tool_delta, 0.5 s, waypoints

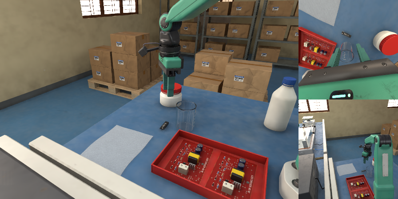R 63 269 620, 0 100 0, -16 0 99, 49. Camera 419, -1 44 90, 100 1 0

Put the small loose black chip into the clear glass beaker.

R512492593500500460500
